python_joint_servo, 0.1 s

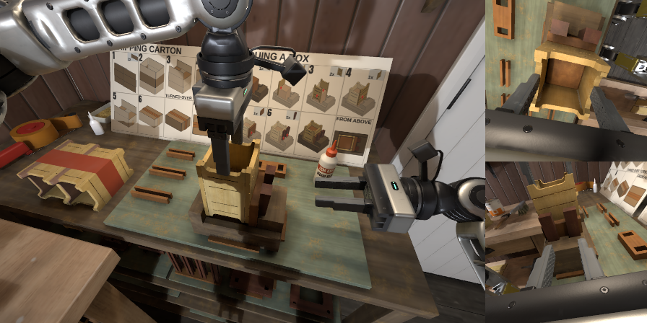R joints 18 30 -15 110 106 -73 122, 391 -61 136, 0 98 -18, 100 0 0, 34. L joints 103 35 -83 110 105 -100 -13, 379 105 207, 0 0 -100, -100 -1 0, 73. Torso joints 428. Base. Head 14 42. Camera 120 20 428, 72 18 -67, 24 -97 0
right.servo_j([0.312, 0.530, -0.264, 1.922, 1.849, -1.271, 2.127])
right.gripper.move(0.034)
left.servo_j([1.795, 0.612, -1.446, 1.922, 1.834, -1.743, -0.221])
left.gripper.move(0.073)
torso.move(0.428)
base.move(0.000, 0.000, 0.000)
head.move(0.244, 0.732)

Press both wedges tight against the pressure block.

right.servo_j([0.378, 0.471, -0.339, 1.899, 1.783, -1.231, 2.172])
left.servo_j([1.779, 0.616, -1.458, 1.933, 1.813, -1.725, -0.221])
